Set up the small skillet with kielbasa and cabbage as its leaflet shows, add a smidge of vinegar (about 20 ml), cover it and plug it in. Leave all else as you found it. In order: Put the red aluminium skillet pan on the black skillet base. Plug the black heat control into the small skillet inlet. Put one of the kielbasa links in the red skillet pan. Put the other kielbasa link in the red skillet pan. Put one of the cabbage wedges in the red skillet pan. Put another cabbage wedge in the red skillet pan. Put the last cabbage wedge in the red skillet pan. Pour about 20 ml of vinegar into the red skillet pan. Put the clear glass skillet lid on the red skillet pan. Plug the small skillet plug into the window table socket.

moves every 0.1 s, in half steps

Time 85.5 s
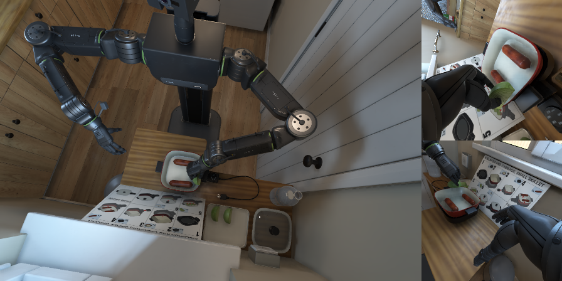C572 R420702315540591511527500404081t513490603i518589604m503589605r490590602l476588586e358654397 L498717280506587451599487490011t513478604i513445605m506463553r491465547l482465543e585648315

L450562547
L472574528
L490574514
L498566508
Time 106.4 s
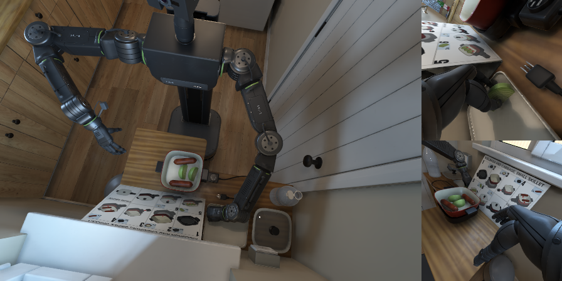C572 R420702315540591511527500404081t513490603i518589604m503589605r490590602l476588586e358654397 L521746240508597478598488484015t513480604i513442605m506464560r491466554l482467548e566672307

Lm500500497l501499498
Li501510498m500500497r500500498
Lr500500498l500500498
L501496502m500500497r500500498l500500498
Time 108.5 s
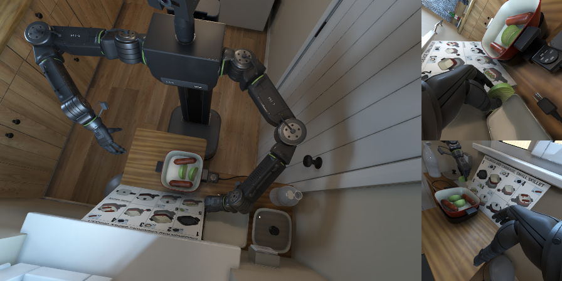C572 R420701315540591511527500404081t513490603i518589604m503589605r490590602l476588586e358654397 L516723251503598478599494484015t513480605i513442606m506462553r492465547l482465542e581656312

L412462590503498511500
L400474587503500511500
Re501502498 L396480586503500511500e479480486
L395488584503500511500e470480482
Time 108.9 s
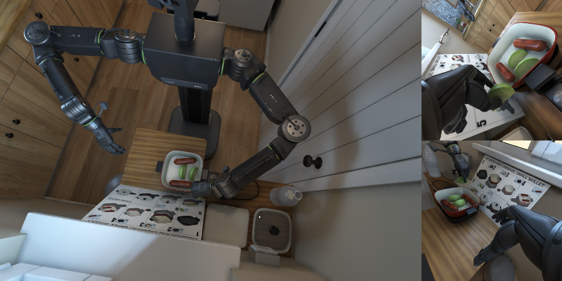C572 R420702315540591511527500404081t513490603i518589604m503589605r490590602l476588586e358654397 L502716265497598479599500485015t513480605i513443606m506462553r492465547l482465542e581652312

L395496582503500511500e461480477
L393506581503500511500e448484471
L394512577503500511500e438486469
L407526570503500511500e436490470
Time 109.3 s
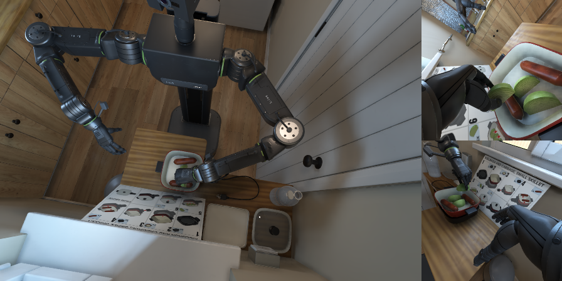C572 R420701315540591511527500404081t513490603i518589604m503589605r490590602l476588586e358655397 L482716279491598481599506485015t513480605i513443606m506462553r492465547l482465542e573649308

L425538556502500509500e439502473
L450554538500500506500
L473568524
L491570512
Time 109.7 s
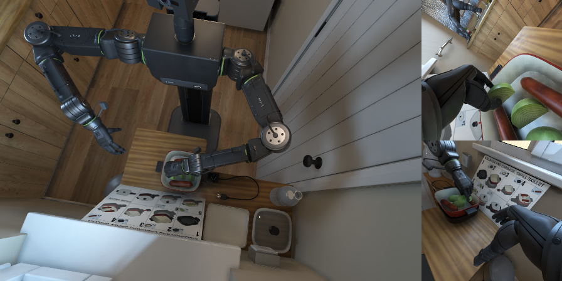C572 R419701315540591511527500404081t513490603i518589604m503589605r490590602l476588586e358654397 L471724286488597481598510485015t513480605i513443606m506462553r492465547l482465542e565651304

L498562508
L500544506
L500528508
L501514511
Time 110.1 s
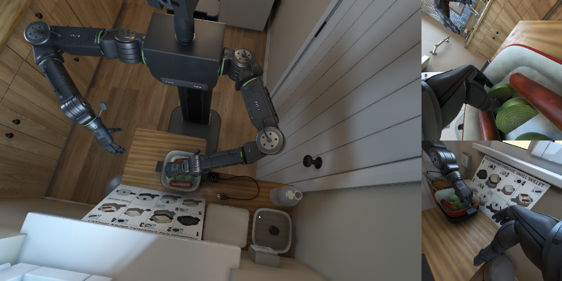C572 R420702315540591511527500404081t513490603i518589604m503589605r490590602l476588586e358654397 L471733287487597481598510485015t513480605i513443606m506462553r492465547l482465542e562656303

L501506511
L503502511
L502500509
hold
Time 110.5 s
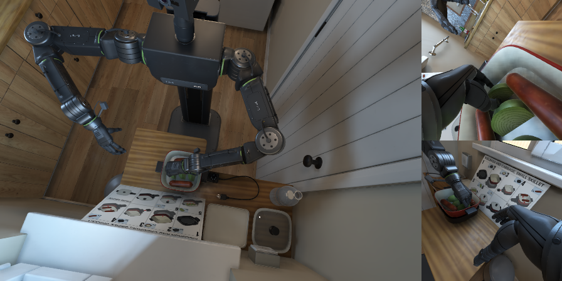C572 R420702315540591511527500404081t513490603i518589604m503589605r490590602l476588586e358654397 L471734289487597481598510485015t513480605i513443606m506462553r492465547l482465542e563657304

hold
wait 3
L503500503e496496499
Re501502498 Le498494499
hold
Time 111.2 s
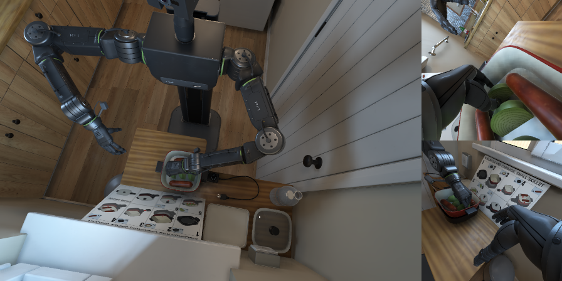C572 R420701315540591511527500404081t513490603i518589604m503589605r490590602l476588586e358654397 L471734289487597481598510485015t513480605i513443606m506462553r492465547l482465542e562656303

hold
L503498503t502491498r500499499
hold
hold
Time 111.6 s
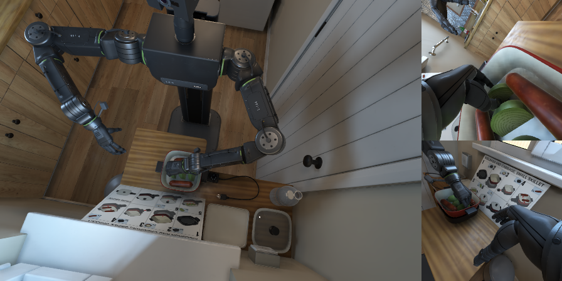C572 R420702315540591511527500404081t513490603i518589604m503589605r490590602l476588586e358655397 L471734289487597481598510485015t513480605i513443606m506462553r492464547l482465542e563656303

hold
Lt501494499i501506499
L503494503t500499500i500502500
L505480503t500501500i500499500
L509462505t500502500i500499500
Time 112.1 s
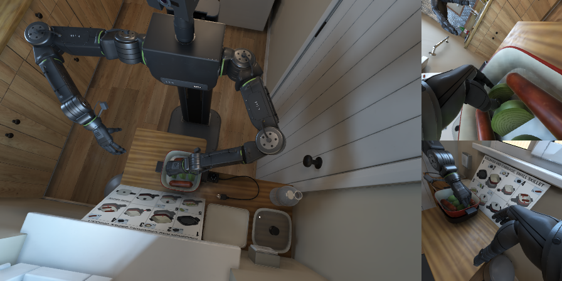C572 R420702315540591511527500404081t513490603i518589604m503589605r490590602l476588586e358655397 L471734289487597481598510485016t513480605i513442606m506462553r492464547l482465542e563656304

L518440503502498501500t500503500i500497500
L529424501504494501500i500496500m500501504r500500501l500500502
L552424499508486500500m500500505r500502505l500501502
L578436496513476499500i500499500m500500506r500501504l501502505e575460537
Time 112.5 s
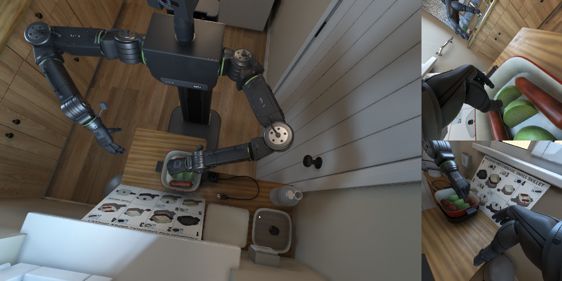C572 R420702315540591511527500404081t513490603i518589604m503589605r490590602l476588586e358655397 L475723289487598482599511489019t513483605i513439606m506463556r492464548l481465544e569649306

L605458495516468500500m500500505r500502506l500501503e590472549
L621474495521460499500m500501504l500501504
L628486493522458502500r500501504l500501503
L624492492522456504500r500500502
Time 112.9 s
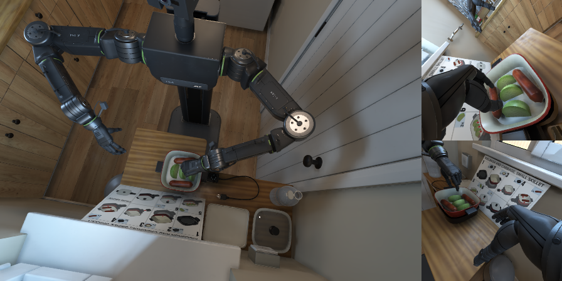C572 R420701315540591511527500404081t513490603i518589604m503589605r490590602l476588586e358654397 L493717288490599490599511510019t513483605i513439606m506464561r492466554l482467548e585646315

L609498494520456510500m500500501l501500502
L590502495517456515500
L575504497513458522500
L565504497510458525500
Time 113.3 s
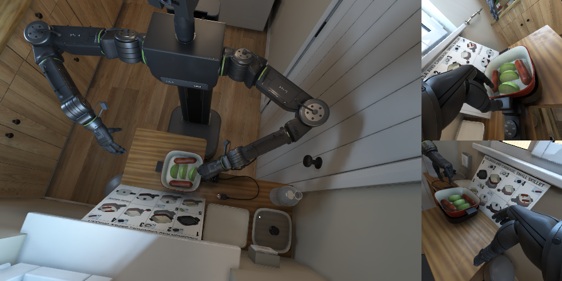C572 R420701315540591511527500404081t513490603i518589604m503589605r490590602l476588586e358654397 L509717287484599497592517535019t513483605i513439606m506464562r492466555l482467550e598649328

L561506496509458527500
L561508496509458527500
L559508495507460527500e540530569
L559508497507460527500e537532570
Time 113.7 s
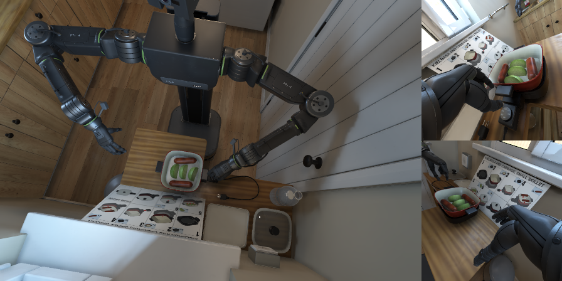C572 R420701315540591511527500404081t513490603i518589604m503589605r490590602l476588586e358654397 L517718286471596497580526554019t513483605i513439606m506464562r492466555l482467550e606653339

L558506499507458527500e532526567
L554504498507460527500
L548504498506464524500
L540506498506470522500
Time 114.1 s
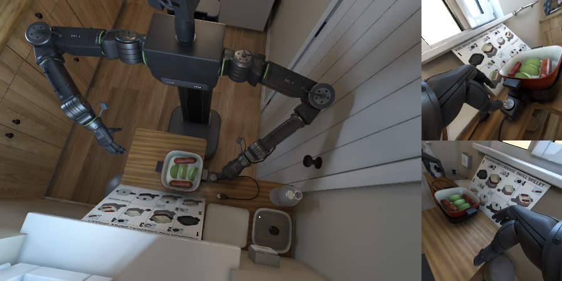C572 R420701315540591511527500404081t513490603i518589604m503589605r490590602l476588586e358655397 L526719285458590492561535571019t513483605i513439606m506464562r492466555l482467550e611657349

L536506497506472518500
Re501494498 L530506498504476516500
L525504500503478513500e505510526
Re501486498 L522500502501482511500e505510526
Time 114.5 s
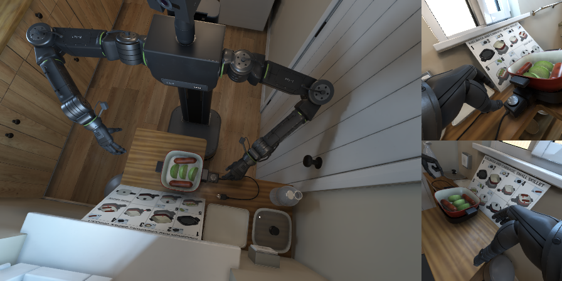C572 R420701315540591511527500404081t513490603i518589604m503589605r490590602l476588586e358655397 L532719284449585489545538581019t513483605i513439606m506464562r492466555l482467550e613659355

Re501492498 L522502502501482511500e505516528
L522502502501480511500e504520530
L527502501503478513500
L532502498502476515500
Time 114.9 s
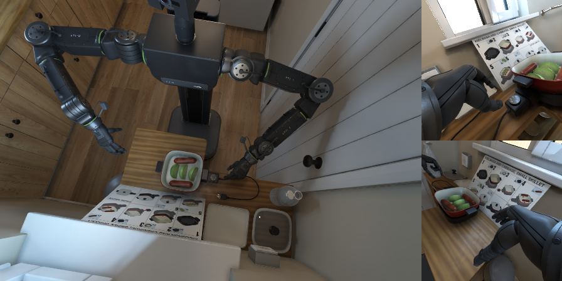C572 R420701315540591511527500404081t513490603i518589604m503589605r490590602l476588586e358654397 L533720285447584486539538584019t513483605i513439606m506464562r492466555l482467550e613661358

L537504500504474516500
L542504499504472518500
L546504500504470518500
L548506498505468520500
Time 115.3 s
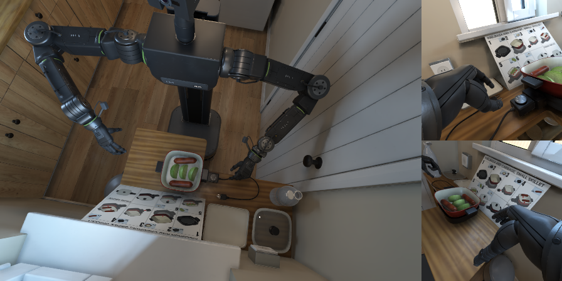C572 R420701315540591511527500404081t513490603i518589604m503589605r490590602l476588586e358654397 L539720284441578480521539590019t513483605i513439606m506464562r492466555l482467550e614666365

L552506499506464524500
L554506498507460527500
L554508500507458527500e491546566
L554508500507458527500e488544561
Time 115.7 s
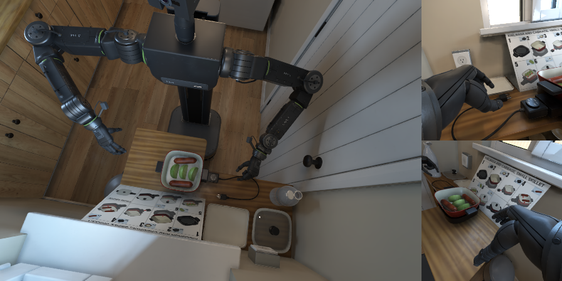C572 R420701315540591511527500404081t513490603i518589604m503589605r490590602l476588586e358654397 L547721283436571470496537593019t513483605i513439606m506464562r492466555l482467550e613674376

L554508500507458527500e485542556
L552508499507458529500e482542553
L552508499507458529500e480540551
L552508499507458529500e479540546
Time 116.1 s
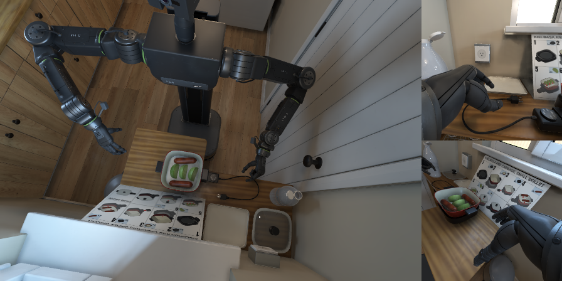C572 R420701315540591511527500404081t513490603i518589604m503589605r490590602l476588586e358654397 L556722282434562457469530590019t513483605i513439606m506464562r492466555l482467550e611680385

L554508500507458527500e478536542
L554506500509458527500
L552506499509458527500
L552506499507458527500
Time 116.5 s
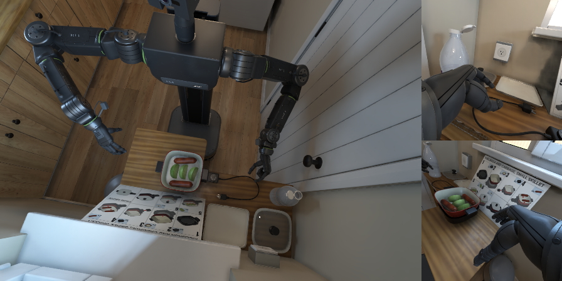C572 R420701315540591511527500404081t513490603i518589604m503589605r490590602l476588586e358654397 L565723281437554445445519581019t513483605i513439606m506464562r492466555l482467550e607685391

L551506501507458527500
L549506501503458526500
L547506502500456525500
L545506504492456521500
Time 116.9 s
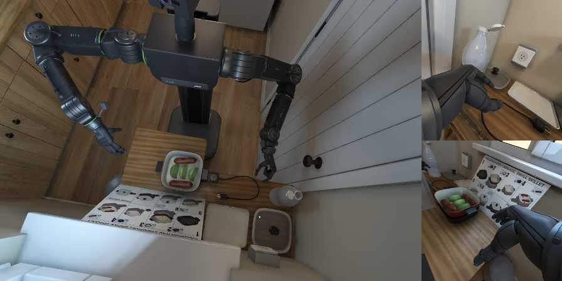C572 R420701315540591511527500404081t513490603i518589604m503589605r490590602l476588586e358654397 L574724281444547432425507566019t513483605i513439606m506464562r492466555l482467550e603691396

L542506507488456515500e430580537
L539506508482456512500e414588535
L539508508481454509500
L539508508480454507500
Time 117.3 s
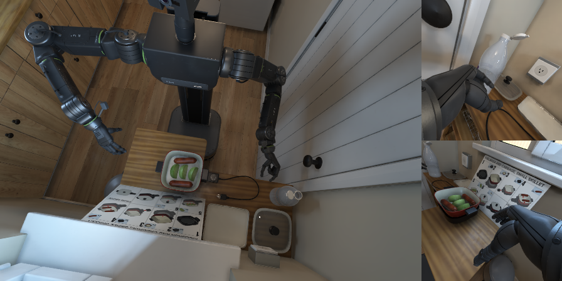C572 R420701315540591511527500404081t513490603i518589604m503589605r490590602l476588586e358654397 L581725281460537416411505545019t513483605i513439606m506464562r492466555l482467550e590705402

L537506508478454506500
L537506508477454508500
L537506508477454508500e364574488
L539506508477454508500e376560477
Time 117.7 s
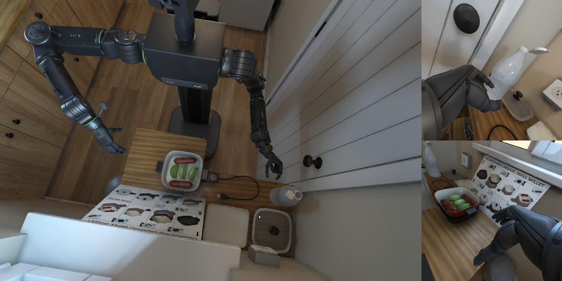C572 R420701315540591511527500404081t513490603i518589604m503589605r490590602l476588586e358654397 L588726282482524405402505520019t513483605i513439606m506464562r492466555l482467550e570719403

L539506508478454506500e380550468
L537506508478456506500
L531506506480460507500
L524506504484468506500
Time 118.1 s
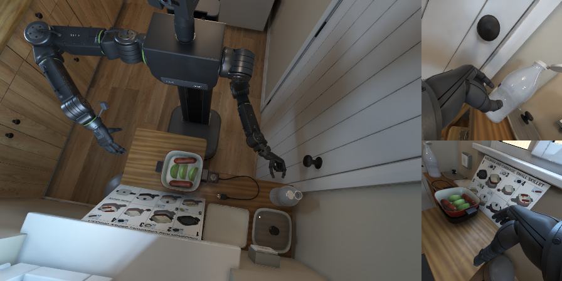C572 R420701315540591511527500404081t513490603i518589604m503589605r490590602l476588586e358654397 L594726283502513401400503498019t513483605i513439606m506464562r492466555l482467550e551726397

L516504502491478504500
hold
L506500502498494501500
hold
